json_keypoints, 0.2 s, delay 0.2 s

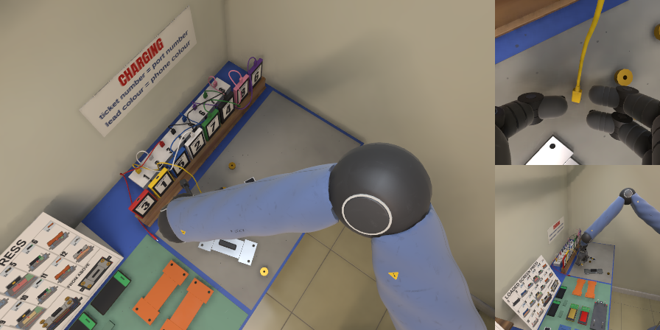R 501 -877 860, -13 -25 -96, -96 -21 18, 21, tips 0 -22 158, 15 21 160, -15 21 160. Base. Camera 427 -610 1880, -8 -35 -94, -98 19 1
{"arm": {"points": [516.7, -847.6, 974.8, 520.9, -873.2, 855.9, 481.6, -881.6, 863.3], "thumb": [0.0, -22.3, 158.3], "index": [15.2, 20.9, 159.8], "middle": [-15.2, 21.1, 159.8]}, "base": [0.0, 0.0, 0.000]}

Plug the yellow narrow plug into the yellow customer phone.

{"arm": {"points": [531.3, -819.5, 947.3, 522.5, -880.9, 843.0, 488.0, -886.3, 855.7], "thumb": [0.0, -21.2, 157.7], "index": [15.2, 19.1, 159.6], "middle": [-15.2, 19.3, 159.7]}, "base": [-0.1, -0.1, -0.002]}
